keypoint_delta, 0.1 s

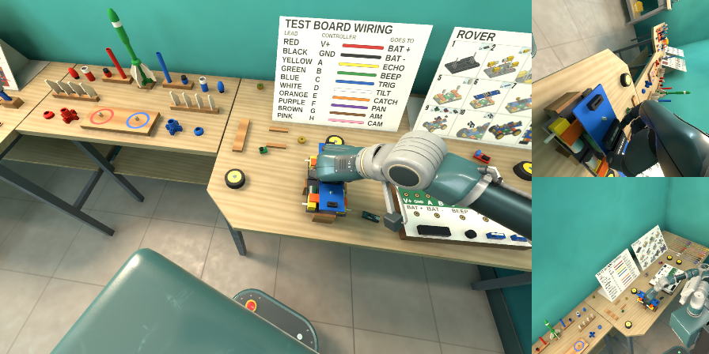R 156 478 309, 16 84 52, -99 13 9, 27, tips 16 19 124, 15 77 125, 7 45 63, -10 43 56, -22 42 51. Base. Head 28 58. Camera 1347, 0 85 53, 100 0 0

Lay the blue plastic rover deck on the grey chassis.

R500505500486502502516498499t501525494i503475494m500500500r500500500l501500500 B500500500
